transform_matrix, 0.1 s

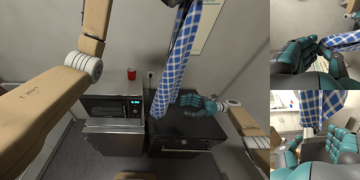R 530 -354 253, 15 96 -22, 99 -15 -1, 90, tips 0 -59 180, 43 56 184, 14 56 184, -14 56 184, -43 56 184. L 555 -175 849, 6 -97 -22, 12 22 -97, 0, tips 0 19 181, 43 -2 182, 14 -2 182, -14 -2 182, -43 -2 182. Head 2 42. Camera 105 -3 794, 74 3 -67, 3 -100 0
right matrix: 0.039 0.988 0.148 0.530 0.218 -0.153 0.964 -0.354 0.975 -0.005 -0.222 0.253; gripper: 0.090; thumb: 0.000 -0.059 0.180; index: 0.043 0.056 0.184; middle: 0.014 0.056 0.184; ring: -0.014 0.056 0.184; little: -0.043 0.056 0.184
left matrix: -0.991 0.119 0.063 0.555 -0.035 0.224 -0.974 -0.175 -0.130 -0.967 -0.218 0.849; gripper: 0.000; thumb: 0.000 0.019 0.181; index: 0.043 -0.002 0.182; middle: 0.014 -0.002 0.182; ring: -0.014 -0.002 0.182; little: -0.043 -0.002 0.182
head: 0.033 0.732

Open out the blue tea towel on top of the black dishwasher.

right matrix: 0.039 0.988 0.148 0.525 0.216 -0.153 0.964 -0.365 0.976 -0.006 -0.219 0.272; thumb: 0.000 -0.059 0.181; middle: 0.014 0.057 0.184; ring: -0.014 0.057 0.184
left matrix: -0.991 0.118 0.063 0.556 -0.035 0.224 -0.974 -0.174 -0.129 -0.967 -0.218 0.849; thumb: 0.000 -0.007 0.169; index: 0.043 0.004 0.179; middle: 0.014 0.004 0.179; ring: -0.014 0.004 0.179; little: -0.043 0.004 0.179
